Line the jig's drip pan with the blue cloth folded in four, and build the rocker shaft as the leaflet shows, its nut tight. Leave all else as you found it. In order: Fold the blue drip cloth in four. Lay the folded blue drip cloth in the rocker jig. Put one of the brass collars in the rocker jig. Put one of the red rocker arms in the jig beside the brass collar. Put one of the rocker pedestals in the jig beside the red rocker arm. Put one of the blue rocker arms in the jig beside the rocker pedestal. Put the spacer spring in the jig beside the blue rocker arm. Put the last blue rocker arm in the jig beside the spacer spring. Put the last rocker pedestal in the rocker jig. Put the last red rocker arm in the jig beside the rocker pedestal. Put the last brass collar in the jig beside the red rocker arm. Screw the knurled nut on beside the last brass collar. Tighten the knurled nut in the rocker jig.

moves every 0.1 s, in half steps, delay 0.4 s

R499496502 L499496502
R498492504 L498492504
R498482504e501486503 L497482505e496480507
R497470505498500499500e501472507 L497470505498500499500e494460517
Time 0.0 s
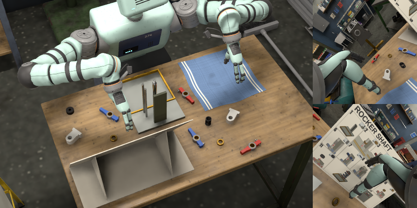C552 R468836498500600501540501408081t513490603i518589604m503589605e386811528 L564824541499600499460500592081t513510603i518411604m503410605e597814614

R498460508e501460512 L496460507e494450517
R499454506e503454511 L496454507e490448515
R498448504e503452511 L498448504e488446510
R499448502e503452511 L500448500e489448508
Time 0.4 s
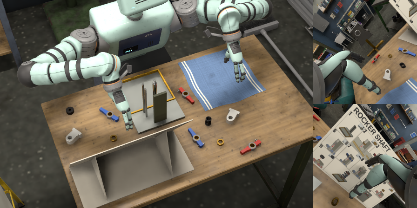C552 R468833498500600501540501408081t513490603i518589604m503589605e386810529 L564822541499600499460500592081t513510603i518411604m503410605e597812614

R500452500e503450513 L500450500e489448508
R499460502498500499500e502456510 L499460502e491456509
R499460502e503458508 L498462504498500499500e492460507
R499456502e504454509 L499456502e492456507
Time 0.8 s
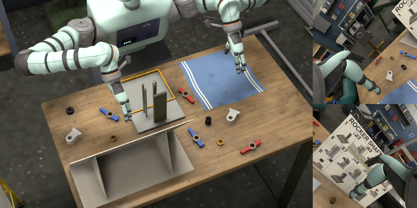C552 R467822500500600501540501408081t513490603i518589604m503589605e386800532 L563811542499600499460501592081t513510603i518411604m503410605e595800619

R499456502e504454509 L499456502e490454506
R499460502e504458509 L499460502e491458504
R499464502500500500500e505462507 L499464502e492464503
R500466500e504466506 L500466500e494466504
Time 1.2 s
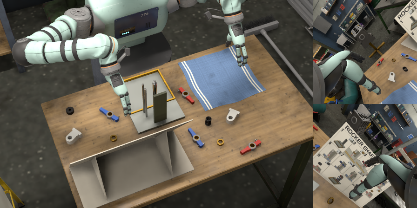C552 R467813499500600500540500408081t513490603i518589604m503589605e386789535 L563802541499600498460501592081t513510603i518411604m503410605e592789621

R500466500e504464506 L500466500e494466504
R499464502e504464506 L501464503e494464504
R498462504e504462506 L500460504500500500500e492462503
R499462502e504462505 L498462504e493464501
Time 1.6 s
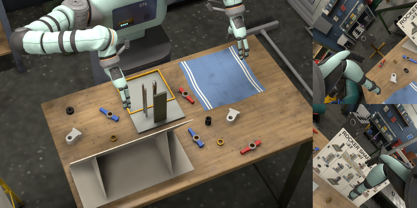C552 R467805499500600500540500408081t513490603i518589604m503589605e386779537 L563793541499600498460501592081t513510603i518411604m503410605e591779623

R500460500500500500500e506460505 L497462501e493460501
R500462500e504458505 L500462500e493460501
R499460502e504456506 L500458500e493458501
R499454502500500500500e505452507 L500456500e491454500
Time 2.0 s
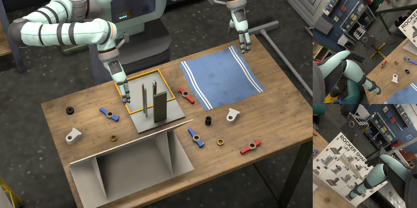C552 R468797499500600500540500408081t513490603i518589604m503589605e386771539 L564786541499600499460501592081t513510603i518411604m503410605e589770624

R499458502e506456505 L500460500500500500500e493458501
R500468500e504462505 L499468502e496462500
R500478500500500500500e504468502 L499478502500500500500e497470501
Re502482501 L500488500e498484499
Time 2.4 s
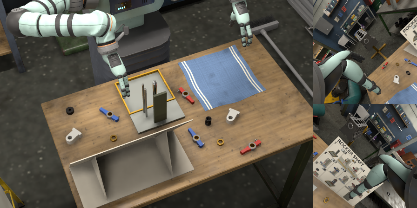C552 R468789499500600501540501408081t513490603i518589604m503589605e387761540 L564777541499600499460501592081t513510603i518411604m503410605e588761625

hold
hold
L499494502500500500500
hold
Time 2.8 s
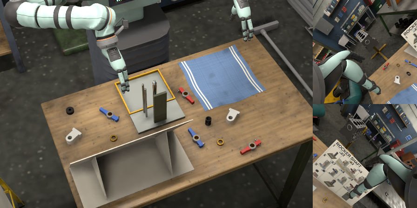C552 R468783499500600501540501408081t513490603i518589604m503589605e387752542 L564771541499600499460501592081t513510603i518411604m503410605e587752626

hold
B497503500
B488510500
B478520499
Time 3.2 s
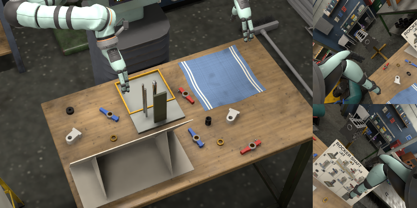C552 R468783498500600501540501408081t513490603i518589604m503589605e387752542 L564772540499600499460500592081t513510603i518411604m503410605e587752626

B469529499
B461535499
B458537499
B459537499
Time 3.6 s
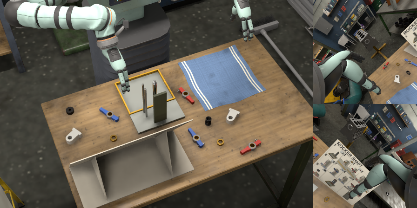C552 R468784501500600502540502408081t513490603i518589604m503589605e388752545 L564772542499600500460500592081t513510603i518411604m503410605e587752629

B463533500
B469527500
R494504486 B479519499
B490509499
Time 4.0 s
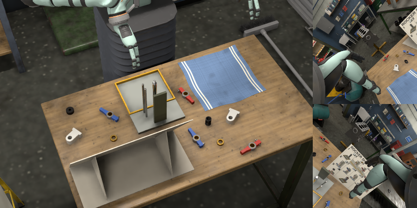C552 R477782526500600500540500408081t513490603i518589604m503589605e394751565 L573771568499600499460501592081t513510603i518411604m503410605e595752650

hold
hold
hold
hold
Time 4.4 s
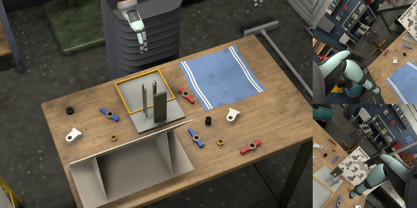C552 R481783541500600501539501408081t513490603i518589604m503589605e400752582 L578771582499600499461501592081t513510603i518411604m503410605e600752665

hold
hold
hold
hold
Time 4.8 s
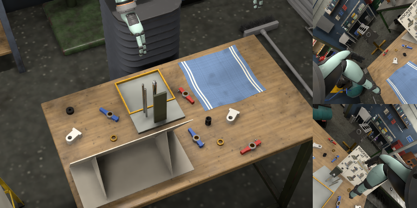C552 R480784538500600501539501408081t513490603i518589604m503589605e400752583 L577772579499600500461500592081t513510603i518411604m503410605e600752666

hold
hold
R500498504501500498500
R508500511504500493500
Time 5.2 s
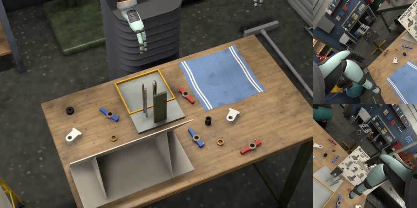C552 R481783540500600501539501408081t513490603i518589604m503589605e400752583 L577771581499600499461501592081t513510603i518411604m503410605e600752666

R521506515509502487500e506502496
R537512521515502479500e510506494
R549516527522504471500e509514491
R559518534531508462500e509514491
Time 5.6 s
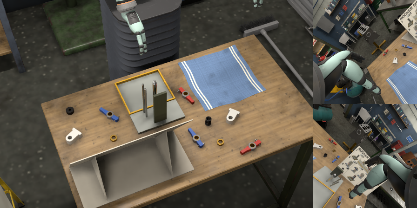C552 R481783539501600502539501408081t513490603i518589604m503589605e400752583 L577772581499600499461500592081t513510603i518411604m503410605e600752666

R569518542540510453500e510518489
R576512550550514447500e511524488
R579502556561522441500e511528488
R581490557576528435500e513530487
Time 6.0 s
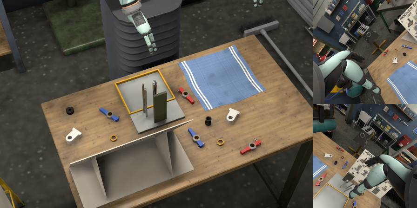C552 R491787545519597515537507407081t513490603i518589604m503589605e402753582 L577772581499600499460500592081t513510603i518411604m503410605e600752666

R580478550590534433500e512536486
R574466535602540431500e512540486
R563460516616544431500e511542488
R549458491628548433500e513546484
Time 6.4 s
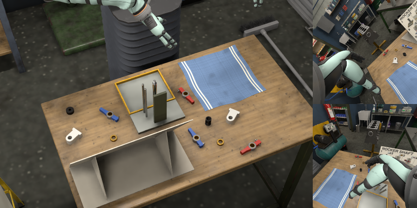C552 R509789556559568544532531410081t513490603i518589604m503590605e404757580 L577772581499600499461500592081t513510603i518411604m503410605e600752666

R534466468638552436500
R523482455645550439500
R515500449651546442500
R509520446652542445500e530548490
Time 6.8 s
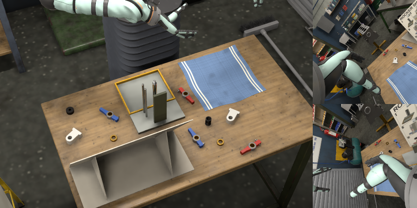C552 R526780562590488543536576445081t513490603i518589604m503590605e407765577 L577772581499600499461500592081t513510603i518411604m503410605e600752666

R503542445654542444500e533548492
R496566451652544445500e532550494
R488590462646546446500e529548497
R482606478639550447500e530548499
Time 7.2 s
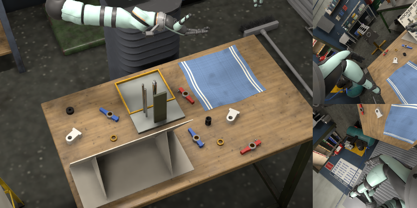C552 R530777550574443464566573519081t513490603i518589604m503590605e411774575 L577772581499600499461500592081t513510603i518411604m503410605e600752666

R478612495631554450500e530550502
R477616515621556456500e528546503
R476614530610558464500e527542505
R475604541597558468500e526540506
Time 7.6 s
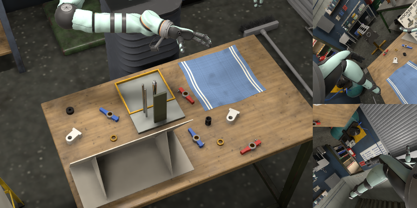C552 R529794538535500406594499535081t513490603i518589604m503590605e417785573 L577772581499600499461500592081t513510603i518411604m503410605e600752666

R475594550585558474500e523536507
R475584554574556482500e523534507
R475570554564552488500e521532508
R477558554554546491500e518528509
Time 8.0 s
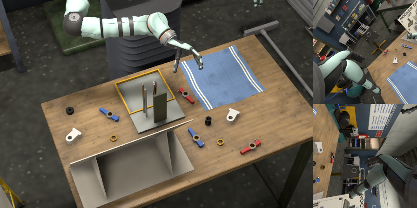C552 R523821542510571430589462474081t513490603i518589604m503590605e423795574 L577772581499600499461500592081t513510603i518411604m503410605e600752666

R480546548543540495500e516522508
R483534543534534499500
R486526536527526500500
R489516526518520500500
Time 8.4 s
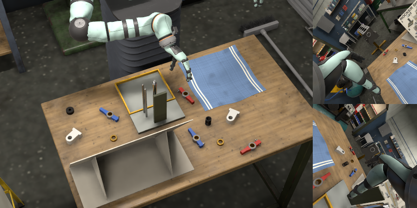C552 R518840554502596474562478425081t513490603i518589604m503590605e427803576 L577772581499600499461500592081t513510603i518411604m503410605e600752666

R491510518511514501500
R495504511506506501500
hold
hold
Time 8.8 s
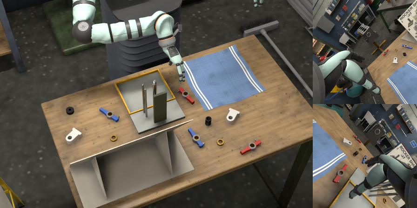C552 R514848563500600497542497409081t513490603i518589604m503590605e429807577 L577772581499600499461500592081t513510603i518411604m503410605e600752666

hold
hold
R496496503
R496494503
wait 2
R521512511t500501500i500499500m500498500 L503528508t500499500i500501500m500502500
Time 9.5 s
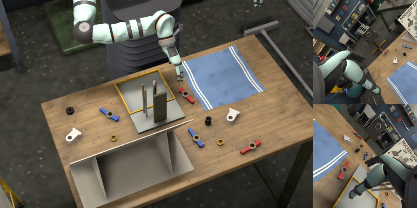C552 R514849564500600501538501408081t513490603i518589604m503590605e430808578 L577772581499600499461500592081t513510603i518411604m503410605e600752666

R547530522t500507501i500493501m500493500 L509564513t500493501i500507501m500507500
R563546530t500511501i500488501m500488500 L515588514t500489501i500512501m500512500
R569552533498502499500t500514501i500486501m500488500 L519600516t500486501i500514501m500512500
R569556533t500513500i500488500m500488500 L519606521t500487500i500512500m500512500
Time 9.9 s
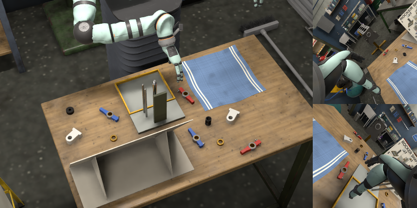C552 R514849565500600501538501408081t513490603i518589604m503590605e430808578 L577772581499600499461500592081t513510603i518411604m503410605e600752666

R562554529t500512500i500489500m500488500 L517606524t500488500i500511500m500512500
R543544522t500512500i500489500m500488500 L517610524500502500500t500488500i500511500m500512500
R523530512t500502500i500499500m500498500 L518612522t500498500i500501500m500502500
R509514505t500511498i500494499m500498499 L516608522t500489498i500506499m500502499
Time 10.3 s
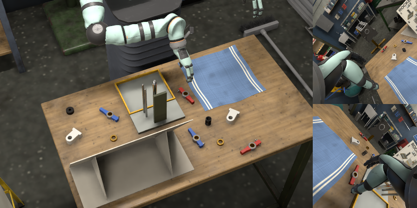C552 R526858570499600501538501407066t513500605i518578605m503579605e443814582 L580790583499600499461500592066t513500605i518422606m503421605e605760671

Rt500501500i500497500m500498500 L514604521t500499500i500503500m500502500
Rt500504500i500495500m500495500 L512602524t500496500i500505500m500505500
L511604526
Rt500506499i500496499 L511606523t500494499i500504499
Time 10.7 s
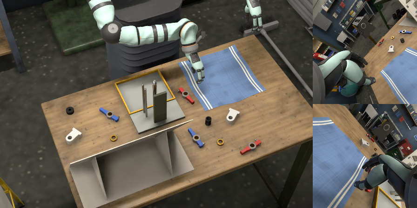C552 R537869574499600501537501407041t513512605i518566606m504567605e453819588 L585815588499600499461500592041t513488605i518434606m504433605e609771678

Rt501519495i500487497m500495498 L511608519t501481496i500513497m500505499
Rt500502500i500498500m500499500 L511606514t500498500i500502500m500501500
Rt500495501i500504501 L510596512500502500500t500505501i500496501m500501500
Rm500501501 L504572509
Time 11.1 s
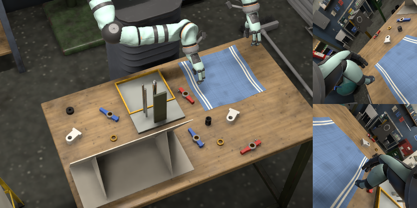C552 R537869574500600501537501407034t513516604i518562605m504564605e454819588 L589839593499600499461500592034t513484604i518438605m504436605e610781682

L501546507
Ri500501500 L498522504
L497504501
hold
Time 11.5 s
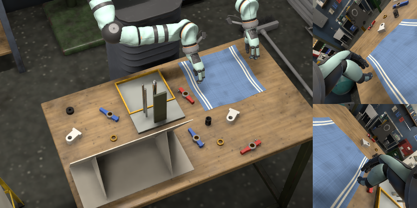C552 R537869574500600501537501407024t513523603i518557605m504562605e454819588 L592863596498600500462500592024t513477604i518443605m504439605e610794684

hold
hold
hold
L496492503e502490496
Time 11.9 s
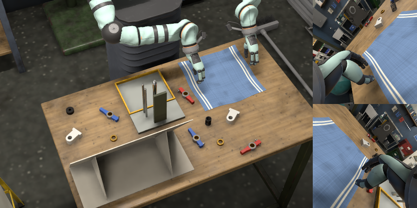C552 R537869574500600501537501407032t513517604i518561605m504562605e454819588 L592870597498600499462500593032t513483604i518438605m504439605e609798684

Re502492496
hold
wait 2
Le499510502
L496496500e496528512
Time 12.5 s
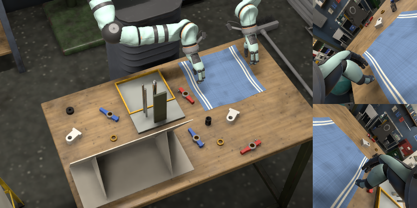C552 R537869574500600501538501407032t513517604i518561605m504562605e454818588 L592869597499600499462500593032t513483604i518438605m504439605e609797684

Le491546518
Le487552520
Le486556520
Le482558518
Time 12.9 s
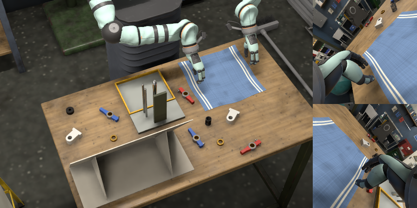C552 R537869574500600501538501407032t513517604i518561605m504562605e454818588 L592869597499600499462500593032t513483604i518438605m504439605e609797684

Le485542512
hold
L497498501
hold
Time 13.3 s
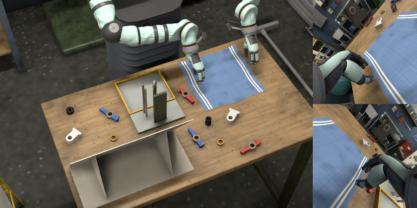C552 R537869574500600501538501407032t513517604i518561605m504562605e454818588 L592869597498600499462500593032t513483604i518438605m504439605e607808688

hold
R493510501 L493512501498500499500
R487524498498498499500 L489528499496498498500
R484528496496498498500 L486534497495498497500
